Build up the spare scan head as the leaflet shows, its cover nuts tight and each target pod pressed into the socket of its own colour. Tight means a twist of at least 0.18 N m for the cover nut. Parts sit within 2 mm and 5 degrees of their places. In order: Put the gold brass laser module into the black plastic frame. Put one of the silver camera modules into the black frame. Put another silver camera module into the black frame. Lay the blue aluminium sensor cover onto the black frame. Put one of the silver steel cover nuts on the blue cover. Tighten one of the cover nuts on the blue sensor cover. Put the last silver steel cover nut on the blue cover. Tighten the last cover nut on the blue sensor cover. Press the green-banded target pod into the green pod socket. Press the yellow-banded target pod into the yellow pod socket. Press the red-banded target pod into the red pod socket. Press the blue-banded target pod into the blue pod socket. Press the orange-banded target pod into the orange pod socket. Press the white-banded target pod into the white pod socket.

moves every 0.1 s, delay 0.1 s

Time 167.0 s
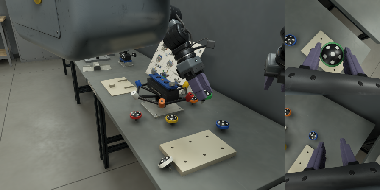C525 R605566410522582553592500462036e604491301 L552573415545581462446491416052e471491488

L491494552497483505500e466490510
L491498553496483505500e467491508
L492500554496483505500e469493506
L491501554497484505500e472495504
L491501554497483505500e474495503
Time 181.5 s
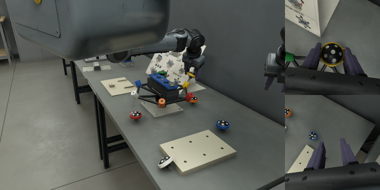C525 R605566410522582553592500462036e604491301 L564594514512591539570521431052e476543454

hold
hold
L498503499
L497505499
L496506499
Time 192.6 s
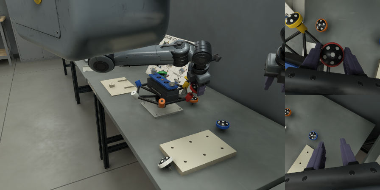C525 R605566410522582553592500462036e604491301 L561594472512586549533543416052e464551450

L497508502
L497507502
L498504501
hold
hold
L497506502
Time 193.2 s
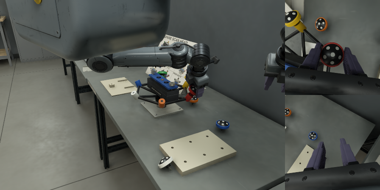C525 R605566410522582553592500462036e604491301 L560597473513586549533543416052e463551450

L494510503500500501500
L493512503
L492514504
hold
hold
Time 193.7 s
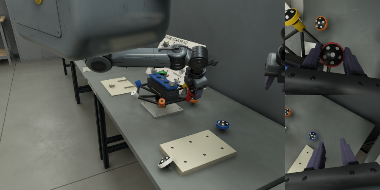C525 R605566410522582553592500462036e604491301 L559599473513586549532543416052e461551451

L496507501
L497504501
L499501500
L500499500500500500500
hold
L500499500
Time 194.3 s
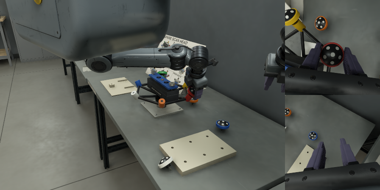C525 R605566410522582553592500462036e604491301 L559599473513586549532543416052e462551451

hold
hold
L500499500500500500518
hold
hold
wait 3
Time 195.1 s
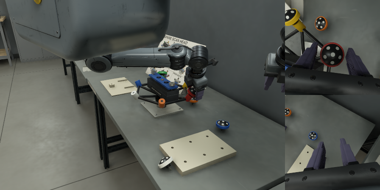C525 R605566410522582553592500462036e604491301 L559599473513586549532543416070e462551451

L503495496499499499500
L507486490498498495500
L513482482497497491500
L519484475495496487500
L523489470494496485500
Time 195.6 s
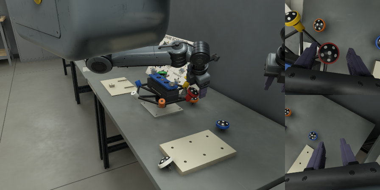C525 R605566410522582553592500462036e604491301 L562594469518586547538538416070e462552449

L523495469495495485500
L523501469495495484508
L523506469494495483500
L522515471494495485500
L520526473495496486500
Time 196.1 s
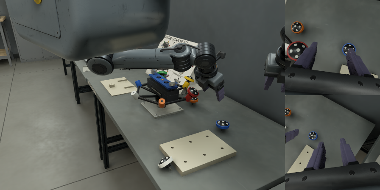C525 R605566410522582553592500462036e604491301 L575592452539583540554515417070e464553447

L516530479496497489500
L509529487498498493500
L504520494499500496500
hold
L499502500500500500500
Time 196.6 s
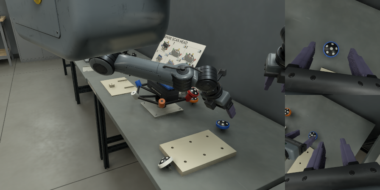C525 R605566410522582553592500462036e604491301 L582605442551577537559500419078e467552445

L500500500
hold
L502507501e501502494
L505519503
L508528504
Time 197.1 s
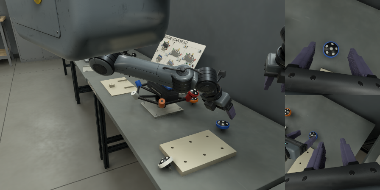C525 R605566410522582553592500462036e604491301 L582607443551577537559500419078e467553444

L509530506
L507527506
L505521504
L503513502
hold
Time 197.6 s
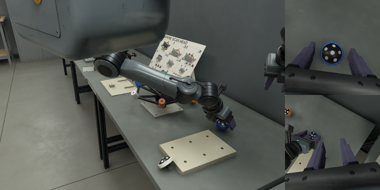C525 R605566410522582553592500462036e604491301 L586622445551577538559500420078e473552440

hold
L500500499500500501460
L500500499500500501460
L501500500500500500460
L500500501
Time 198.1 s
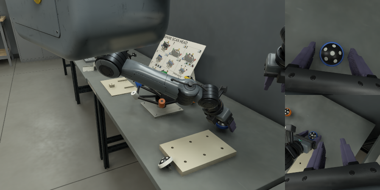C525 R605566410522582553592500462036e604491301 L587623445551578537559500419078e474552439

L500500500500500500460
L500500500500500500460
L500498500500500500490
L498489499500500500490
L497480498500500500490
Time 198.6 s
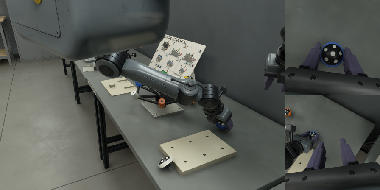C525 R605566410522582553592500462036e604491301 L587623445551578538559500419052e474552439

L495477497
L495478497
L497487497
L499496499
hold
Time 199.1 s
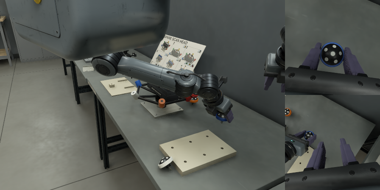C525 R605566410522582553592500462036e604491301 L584612444551578537559500419052e470552443

hold
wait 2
L497487503499499500500e494503501
L493473507498497499500e489503504
L488462511498495499500
L486455512498494500500
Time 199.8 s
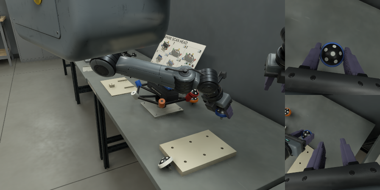C525 R605566410522582553592500462036e604491301 L583607445550578537561498421052e467553444

L485452513498493500500
L483453515497492500500
L478456519496490500500
L473462522496489499500
L468470527495486499500
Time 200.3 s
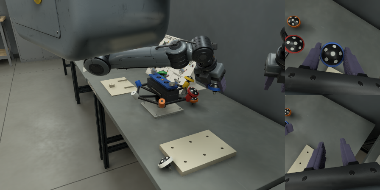C525 R605566410522582553592500462036e604491301 L573581453546580540571494430052e460553447

L463479531494484499500
L461488533494483499500
L459495534494482499500
L458499534493482499500e477503498
L458501533493482499500e479503496
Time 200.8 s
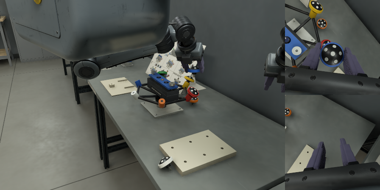C525 R605566410522582553592500462036e604491301 L553571470536583542588485455052e449556446

L459502533494482499500
L459502534494482499500
L459501533493482499500
L459501532493482499500
L459501533494482499500
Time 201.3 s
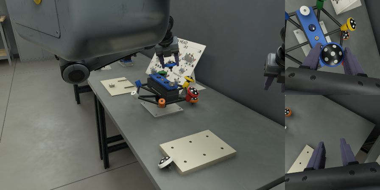C525 R605566410522582553592500462036e604491301 L531571489524588541597479489052e439559440

L459501533494482499500
L459501532493482499500
L459503532493483499500e499499502
L460509532494483499500e499499503
L461516531494483499500
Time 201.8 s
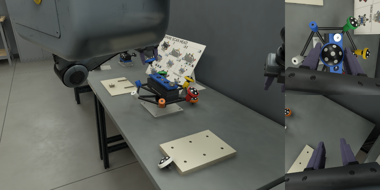C525 R605566410522582553592500462036e604491301 L508572507514593535594477524052e437560437

L466527526494485499500
L471534523495487500500
L478534517496490500500
L486530511498492500500
L496526503
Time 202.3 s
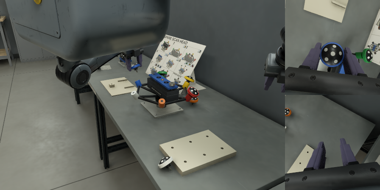C525 R605566410522582553592500462036e604491301 L491586521507596527584480550052e441561434

L504521497500499500500
L505511497
L502503499
hold
L500500500
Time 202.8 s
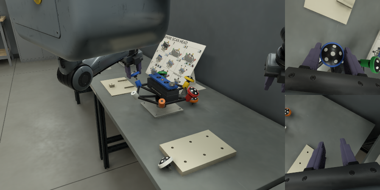C525 R605566410522582553592500462036e604491301 L491595521506596527582480554052e442562432

L501501500
L502503499
L502505498
L502507498500499499500
L503506498
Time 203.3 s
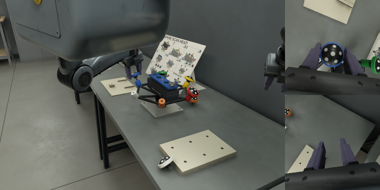C525 R605566410522582553592500462036e604491301 L491596520506596527582480554052e443562431

L503504498
hold
hold
L504506497499501500500
L506510496
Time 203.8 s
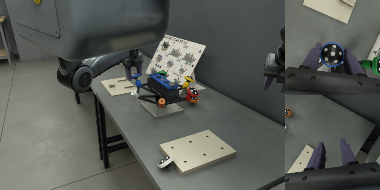C525 R605566410522582553592500462036e604491301 L491598520506596527581479554052e443562430

L507511495499500499500
L508513494
hold
hold
L505507496
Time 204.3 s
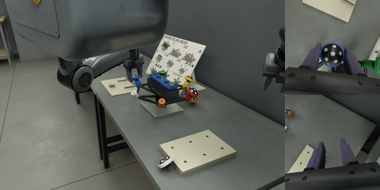C525 R604566410522582553592500462036e604491301 L492599520506596527581479554052e444562429

L503504498
L502502499
L501500500500500500500
hold
hold
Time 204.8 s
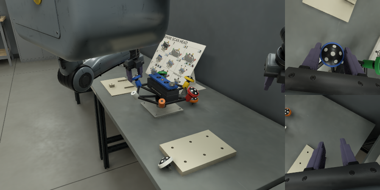C525 R605566410522582553592500462036e604491301 L492599520506596527581480554052e444562430

L502499500500500500518
hold
hold
hold
L501500500
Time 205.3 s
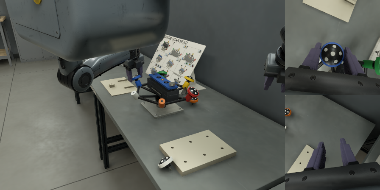C525 R605566410522582553592500462036e604491301 L492599520506596527581480554058e443562430

L500500500
L498498500500501500500
L495490502502504502500
L490482505505507504500
L484480507507510506500
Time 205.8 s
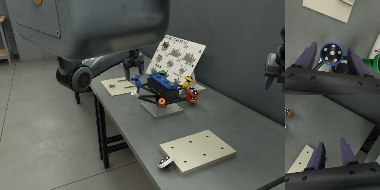C525 R605566410522582553592500462036e604491301 L491596520505596529584480550070e442562430

L480481508508512508500
L479484509508513508500
L480487509508513508500
L480489509509513509500
L480489509509514509500
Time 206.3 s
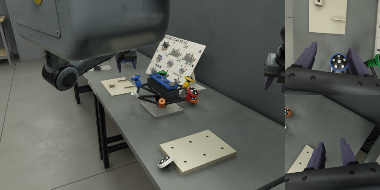C525 R605566410522582553592500462036e604491301 L481587525500590543596487527070e430561432

L480489509508513508500
L482490508508512507500
L486491507507510506500
L489494505505507505500
L495497502
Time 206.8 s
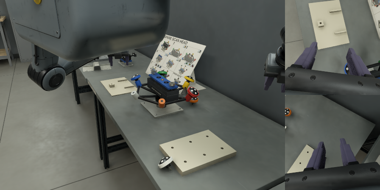C525 R605566410522582553592500462036e604491301 L471581529499583556600499504070e419560429

hold
L500500500500501500500
hold
hold
hold
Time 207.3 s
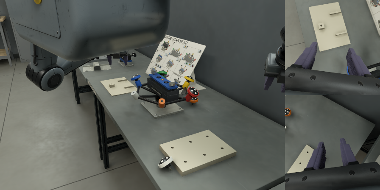C525 R605566410522582553592500462036e604491301 L470581530499582557600500501070e418560428

B500499506
B501495516
B502491528
B502487539
B503484549
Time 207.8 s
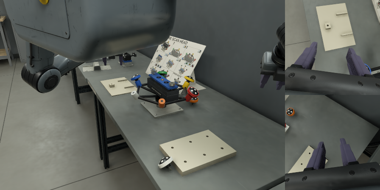C525 R603566416519582554595500468036e608491306 L462581527496582557600500507070e417560424

B504482558
B504480565
B505478571
B505476574
B505475576
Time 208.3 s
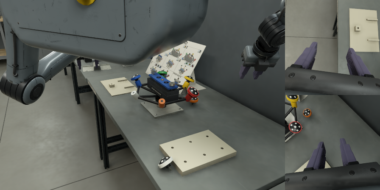C525 R594566439505582557600500491036e625491332 L430581513482582554595500531070e412560403

B505476577
B505477575
B505477571
B505479566
B504481559
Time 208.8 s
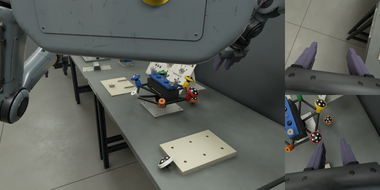C525 R578566463489582556598500520036e637491369 L399581487468582547582500557070e413560376

B503484551
B503487542
B502490531
B501494520
hold
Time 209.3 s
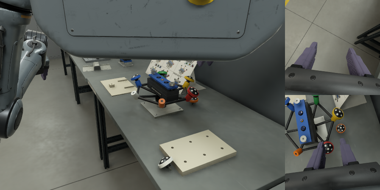C525 R565566474480582554593500536036e639491394 L385581469460582541572500569070e417560360

hold
hold
hold
hold
hold
R502508507501499500511
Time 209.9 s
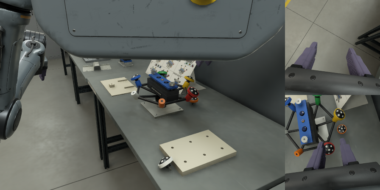C525 R564566475479582554593500536036e639491396 L384581468460582541572500570070e417560359

R504518514501497500521
R505527520501495501500
R506531524502495502531
R508535524502495501500
R508537524503494501531
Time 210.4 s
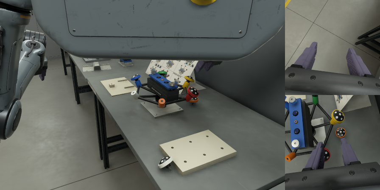C525 R566577483475581554591500542047e637496397 L384581468460582541571500570070e417560359

R506539522503495501500
R505541519502496501500
R504541515501497501500
R504540511501497500500
R503533507
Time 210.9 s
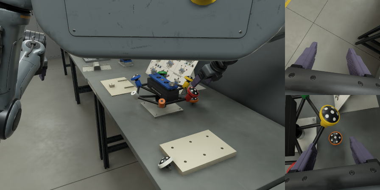C525 R570598494469578554587500550078e629507402 L384581468460582541571500570070e417559359

R501524504
R501513502501500500500
hold
hold
hold
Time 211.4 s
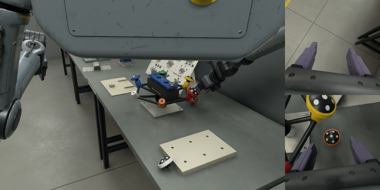C525 R571610496468578554586499551078e624513404 L384581468460582541571500570070e417560359

R494510507500500501500
R489520513
R487524515
R489523515
R492519512
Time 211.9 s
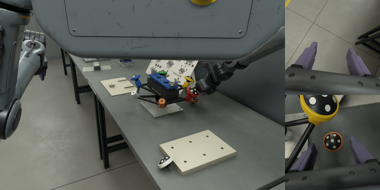C525 R567617501467578554586500551078e617518408 L384581468460582541571500570070e417560359

R494514509
R498507505
hold
hold
R500500500500500500460
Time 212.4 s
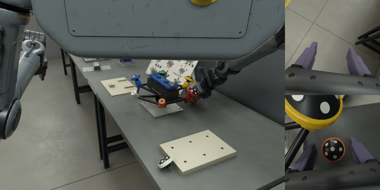C525 R565623505468578554586500551078e608522412 L384581468460582541571500570070e417560359

R499500500500500500460
R499500500500500500460
hold
hold
R500500500500500500460
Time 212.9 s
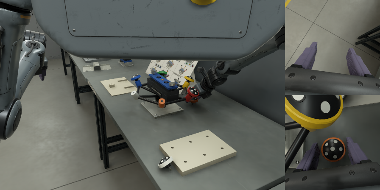C525 R564623505468578554586500551057e608522412 L384581468460582541571500570070e417560359

R500500500500500500460
R500500500500500500490
R501499499500500500490
R503492496500500500490
R505485493
R507483491e519485496
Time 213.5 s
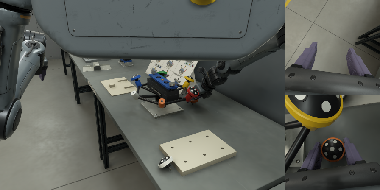C525 R565622504468578554586500551052e610521411 L384581468460582541571500570070e417560359

R506485491e517486496
R503491494e511493496
hold
hold
hold
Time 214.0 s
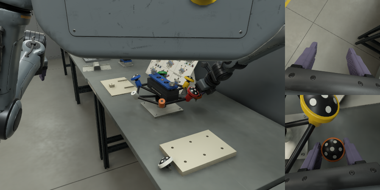C525 R567615501468578554586500551052e617516409 L384581468460582541571500570070e417560359

hold
R500500500
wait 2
R503489494
R506477488500499500500
R503465486501498500500
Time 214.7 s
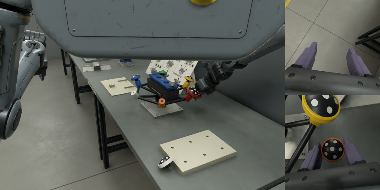C525 R567614500468578554586500551052e619515408 L384581468460582541571500570070e417560359

R496457487502496499500
R490452488502495498500
R487453488503493498500
R480459483505490497500
R473466477507488497500
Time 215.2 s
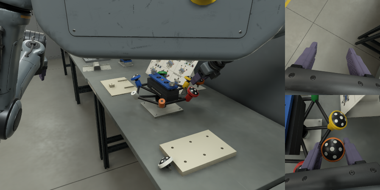C525 R565591492465576555582496558052e631503402 L384581468460582541571500570070e417560359

R469478473508486496500
R468489471508485496500
R467495471509485496500
R466499470509485496500
R466500470509485495500e498503502
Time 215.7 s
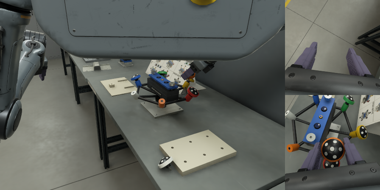C525 R548580478457571556563479575052e635500398 L384581468460582541571500570070e417560359

R467499470509485495500
R467499470508485496500
R467501469508485496500
R468507470508485496500
R469514472508486496500
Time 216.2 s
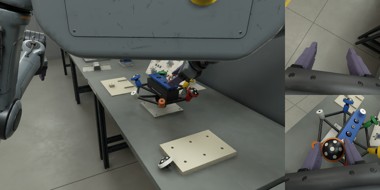C525 R528580460446566553534460585052e632505400 L384581468460582541571500570070e417560359

R476521479507489497500
R484523488505492498500
R492522498
R498519506
R501511506500500500500
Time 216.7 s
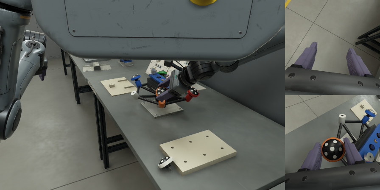C525 R518590452441564550519451585052e627512402 L384581468460582541571500570070e417560359

hold
R500500500
hold
R500500500
R501503501
R501507502500500499500
